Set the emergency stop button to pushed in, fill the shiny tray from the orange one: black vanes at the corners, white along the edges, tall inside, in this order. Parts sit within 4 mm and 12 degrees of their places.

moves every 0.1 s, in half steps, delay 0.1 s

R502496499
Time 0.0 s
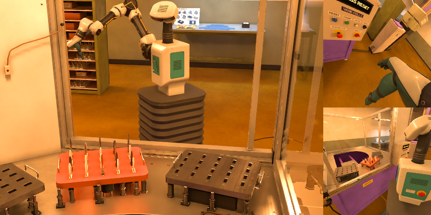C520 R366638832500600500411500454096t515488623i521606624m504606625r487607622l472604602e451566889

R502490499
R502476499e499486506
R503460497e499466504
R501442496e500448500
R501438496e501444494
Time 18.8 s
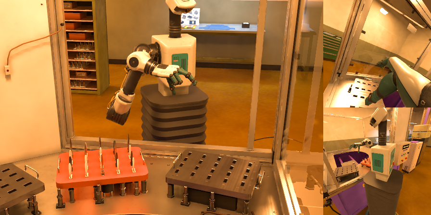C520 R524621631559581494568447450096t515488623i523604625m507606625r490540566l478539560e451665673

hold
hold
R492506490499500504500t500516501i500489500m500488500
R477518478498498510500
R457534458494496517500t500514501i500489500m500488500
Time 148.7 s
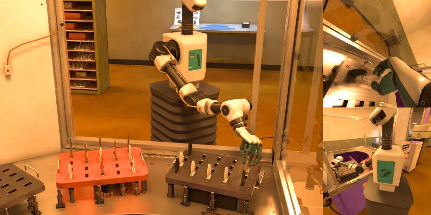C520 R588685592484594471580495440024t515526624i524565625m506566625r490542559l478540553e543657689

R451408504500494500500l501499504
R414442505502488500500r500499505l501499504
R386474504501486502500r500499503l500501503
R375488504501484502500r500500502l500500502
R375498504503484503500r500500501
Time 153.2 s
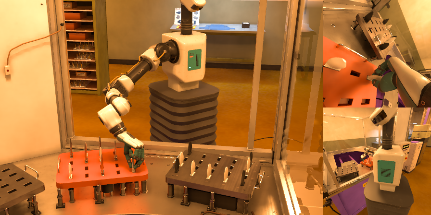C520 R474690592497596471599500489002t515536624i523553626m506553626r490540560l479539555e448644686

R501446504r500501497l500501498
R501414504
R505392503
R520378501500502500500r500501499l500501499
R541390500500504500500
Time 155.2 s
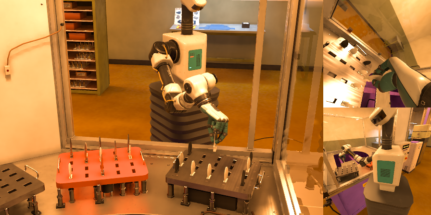C520 R556658584489596472588497453002t515536624i523553626m506553626r490542556l478542551e519652672

R620504491498516500500
R605526491498514500500
R584554492498510500500
R550580496498506500500
R521590499
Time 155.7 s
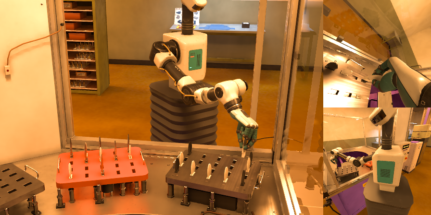C520 R582665581486595474583497444002t515536624i523553626m506553626r490542556l478542551e540642676

R501584502
R498562501
R497534503
hold
hold
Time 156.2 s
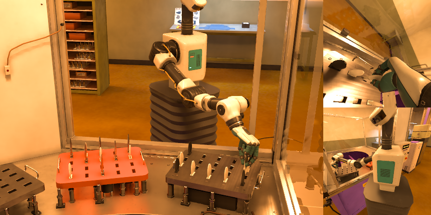C520 R583681581486595473582496443002t515536624i523553626m506553626r490542556l478542551e540647679

R501496502
hold
hold
hold
R500504502498498500500
R500514500497498497500
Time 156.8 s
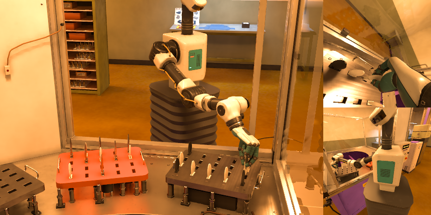C520 R583681581486595473582496443002t515536624i523553626m506553626r490542556l478542551e540647679

R500518498
R500514498
R500508498
R502508500
R502504500
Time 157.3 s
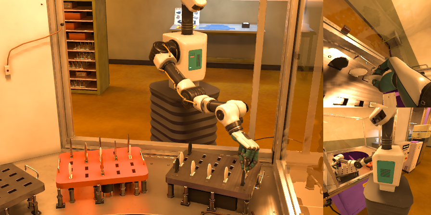C520 R583686580488595472583494444002t515536624i523553626m506553626r490542556l478542551e539647679

R501504502
hold
Rt501515495i499493497r500501500
hold
hold
R499508504
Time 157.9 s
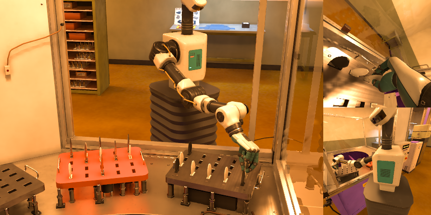C520 R584687579488595472583494444002t515536624i524553626m506553626r490543556l478542551e539647678

R499516506
R500518506
R501510504
hold
hold
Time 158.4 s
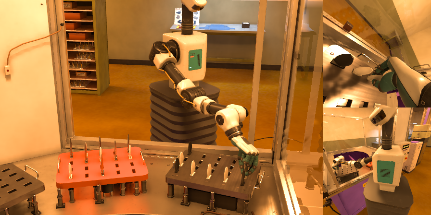C520 R583691580488595472583494444002t515536624i524553626m506553626r490543556l478542551e539648679

R501498502t500511497i499495498m500494497
R502496500t500504499i500498499m500498499
R502494500t500499500i500501500m500501500
R502490500t500497500i500503500m500503500
R501474502t500495500i500505500m500505500
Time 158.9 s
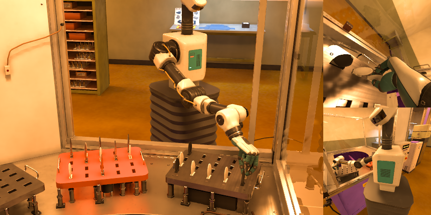C520 R584690579488595472583494444003t515535624i525553626m506554626r490543556l478542551e539647678

R501452502t500488500i500516500m500514500r500498503l501498502
R501422504t500491500i499513500m500512500r500499503l500499503
R501402504t500495500i499508500r500498507l501498506
R501406504t500501500m500502500l500499503
R499432504r500500504
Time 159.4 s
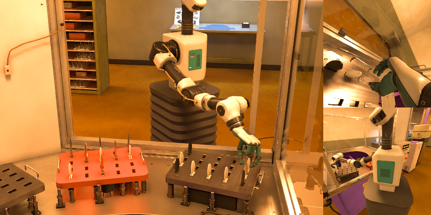C520 R584678579488595471583494444028t515525624i524568626m506567626r490541560l478540554e540645678

R499466504r500500502l500500502
R500484502r500500502
hold
Rr500500502l501500502
hold
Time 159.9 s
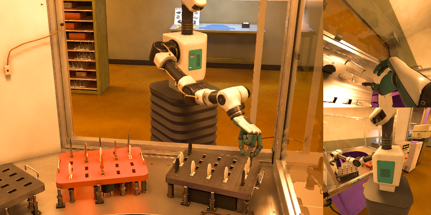C520 R584669579488595472583494444026t515526624i524567626m506568626r490541565l478540558e540642676

B500498498
B500491490
B500480480
B499469470
B499460462
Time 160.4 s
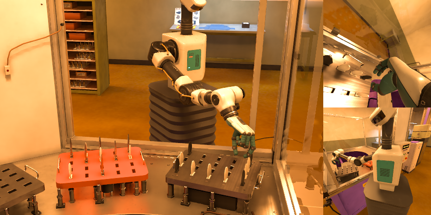C520 R573669576486595472581495441026t515526624i524567626m506568626r490541566l479540559e535642674

B498453455
B498449450
B497448449
B497448449
B498452453
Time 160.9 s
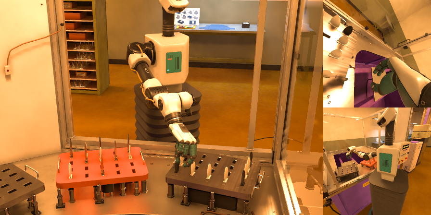C520 R515669560482595475569494428026t515526624i524567626m506568626r490541566l479540559e497642665

B499458458
B499464464
B499473474
B499484485
hold
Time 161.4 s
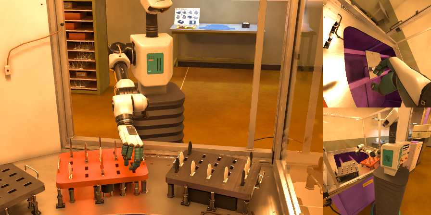C520 R471669556479595478559494420026t515526624i524567626m506568626r490541566l479540559e466642662

hold
hold
hold
hold
hold
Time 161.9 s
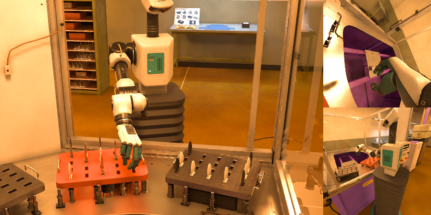C520 R472669556479595478559494420026t515526624i524567626m506568626r490541566l479540559e463642662

hold
hold
hold
hold
hold
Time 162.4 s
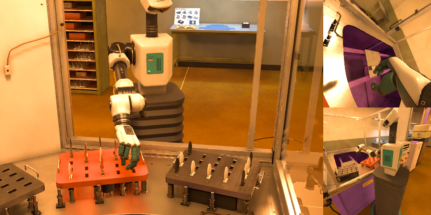C520 R471669556479595478559494420026t515526624i524567626m506568626r490541566l479540559e463642662

R483496510500494500500
R462496519500484500500
R434498533501474502500
R414496540501464502500
R402496545501460502500
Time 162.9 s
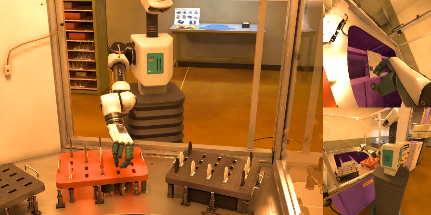C520 R462669560481595475568495427026t515526624i524567626m506568626r490541566l479540559e457646663

R398496546501458502500
R400496547503458503500
R400496547504458501500
R400496547504458501500
R400496547504458501500
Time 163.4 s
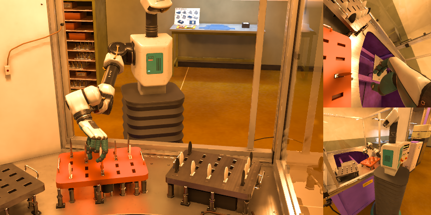C520 R438669570488595471589498455026t515526624i524567626m506568626r490541566l479540559e434650666

R400496547503458503500
R402494545501460502500
R423494536502468500500
R446496528502476500500
R475496516
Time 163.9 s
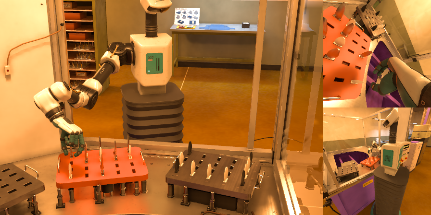C520 R415669580496595470599499485026t515526624i524567626m506568626r490541566l479540559e416643668

hold
hold
hold
R501518502t500505500i500494500m500494500
R500542502
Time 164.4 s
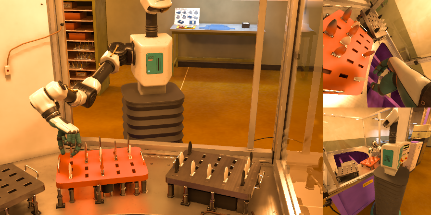C520 R413669581497595470599500489026t515527624i524567626m506567626r490541566l479540559e414641667

R501576504t500505500i500494500m500494500
R501592502t500505500i500494500m500494500
R503584503t500505500i500494500m500494500
R501554502t500505500i500494500m500494500
R501522504t500505500i500493500m500493500
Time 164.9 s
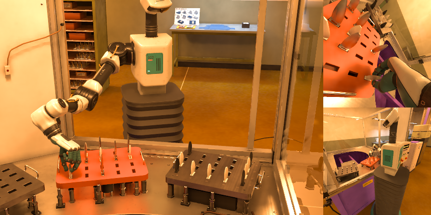C520 R413688580497596471599500489008t515535625i524557626m506557626r490541566l479540559e416645669

Rt500505500i500494500m500494500
R503498505t500504498i499497498m500497498
Rt501510496i498496497m499496496r500500498l500500499
Rt502516494i498495497m499494495r500500497l500500497
hold
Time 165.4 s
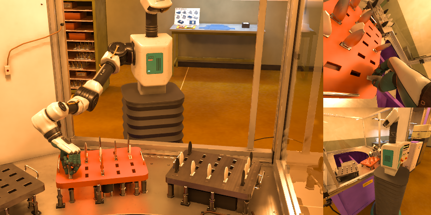C520 R413690581497595471599500489003t515536624i524554625m506554625r490541566l479540559e416646669

Ri499493497r500500497
Rt502513496i498492497r500500497l501501498
Rl501501498
R501494504r500500497l501501498
R501490504t502513495l500500498
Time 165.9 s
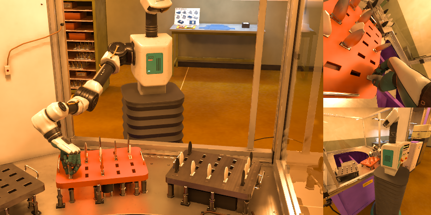C520 R413690581497595471599500489002t515537624i524554626m506555625r490541561l479540555e416646669

R501482504
R503468503r500501497l500500498
R503452503
R503424503
R501400504r500501498l500501499
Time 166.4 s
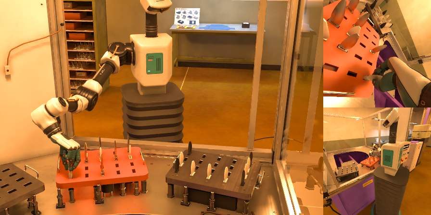C520 R413684581497595471599500489002t515537624i523554626m506554625r490541558l479541552e415645669

R501386504500498500500
R503390505
R503412503
R503436503
R501466504
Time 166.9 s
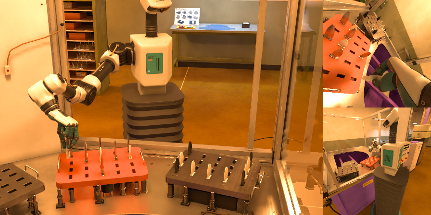C520 R413661581497595470599500489002t515538624i523554626m506554625r490542556l478542551e414637666

R501484504
hold
hold
hold
B499502502
B495510508
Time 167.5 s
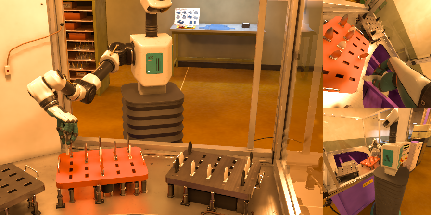C520 R413658581497596471599500489002t515538624i523554626m506554625r490542556l478542551e414635665

B489520516
B484530524
R514488512 B479539532
B476545537
B473548539
